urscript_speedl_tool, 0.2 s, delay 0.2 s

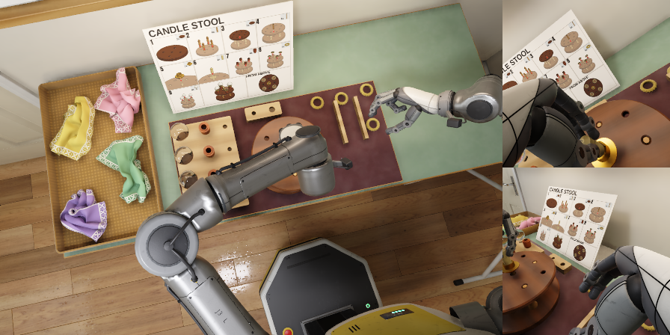R 367 885 290, -46 82 -35, -61 0 79, 48, tips 13 19 134, 25 83 136, 6 83 135, -11 44 71. L 122 899 223, 0 100 2, 30 2 -95, 6, tips 17 -38 134, 26 -57 135, 6 -62 135, -11 -47 60. Base. Camera 1087, 0 98 18, 100 0 0

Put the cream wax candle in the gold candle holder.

speedl(in_tool([0.000, 0.000, 0.000, 0.00, 0.00, 0.00]), a=5) # right
rq_move(137) # right
set_thumb([0.000, 0.000, 0.000]) # right
set_index([0.000, 0.000, 0.000]) # right
set_middle([0.000, 0.000, 0.000]) # right
set_ring([0.000, 0.000, 0.000]) # right
speedl(in_tool([-0.003, 0.004, 0.017, 0.00, 0.00, 0.00]), a=5) # left
rq_move(255) # left
set_thumb([0.000, 0.000, 0.000]) # left
set_index([0.000, 0.000, 0.000]) # left
set_middle([0.001, 0.002, -0.006]) # left
set_ring([0.000, 0.000, 0.000]) # left
set_base([0.000, 0.000, 0.00])
